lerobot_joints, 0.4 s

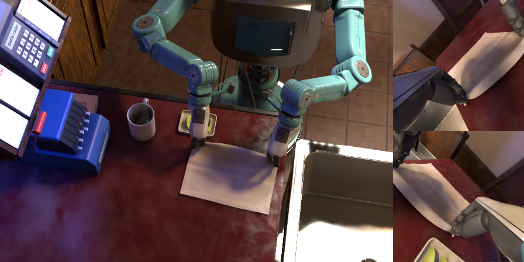R joints 103 26 -73 79 60 -85 50, 647 -138 36, 0 0 -100, 100 0 0, 0, tips 15 40 125, 21 52 126, 2 49 124. L joints 93 11 -53 67 46 -89 32, 666 79 36, -1 0 -100, -99 16 1, 0, tips 16 -39 126, 22 -51 126, 3 -48 125. Torso joints 263. Camera 1523 4 1612, -50 -9 -86, -17 99 0
{"right_j1.pos": 102.6, "right_j2.pos": 25.7, "right_j3.pos": -73.5, "right_j4.pos": 78.6, "right_j5.pos": 60.3, "right_j6.pos": -84.9, "right_j7.pos": 49.9, "right_grip.pos": 0, "right_thumb_x.pos": 15.0, "right_thumb_y.pos": 39.6, "right_thumb_z.pos": 125.4, "right_index_x.pos": 20.7, "right_index_y.pos": 51.5, "right_index_z.pos": 125.9, "right_middle_x.pos": 1.9, "right_middle_y.pos": 48.7, "right_middle_z.pos": 124.4, "left_j1.pos": 92.9, "left_j2.pos": 11.0, "left_j3.pos": -52.7, "left_j4.pos": 66.7, "left_j5.pos": 45.8, "left_j6.pos": -89.2, "left_j7.pos": 32.5, "left_grip.pos": 0, "left_thumb_x.pos": 15.7, "left_thumb_y.pos": -38.6, "left_thumb_z.pos": 125.9, "left_index_x.pos": 21.9, "left_index_y.pos": -51.4, "left_index_z.pos": 125.9, "left_middle_x.pos": 2.6, "left_middle_y.pos": -48.1, "left_middle_z.pos": 124.9, "t1.pos": 262.6}

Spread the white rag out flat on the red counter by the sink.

{"right_j1.pos": 103.6, "right_j2.pos": 25.9, "right_j3.pos": -72.8, "right_j4.pos": 78.9, "right_j5.pos": 61.0, "right_j6.pos": -86.1, "right_j7.pos": 49.7, "right_grip.pos": 0, "right_thumb_x.pos": 20.1, "right_thumb_y.pos": 79.4, "right_thumb_z.pos": 104.3, "right_index_x.pos": 18.8, "right_index_y.pos": 26.1, "right_index_z.pos": 112.8, "right_middle_x.pos": 5.3, "right_middle_y.pos": 38.6, "right_middle_z.pos": 118.4, "left_j1.pos": 93.6, "left_j2.pos": 11.4, "left_j3.pos": -52.2, "left_j4.pos": 68.7, "left_j5.pos": 46.2, "left_j6.pos": -91.3, "left_j7.pos": 33.4, "left_grip.pos": 0, "left_thumb_x.pos": 20.0, "left_thumb_y.pos": -79.9, "left_thumb_z.pos": 104.0, "left_index_x.pos": 17.9, "left_index_y.pos": -25.7, "left_index_z.pos": 111.9, "left_middle_x.pos": 5.0, "left_middle_y.pos": -37.2, "left_middle_z.pos": 117.8, "t1.pos": 262.7}
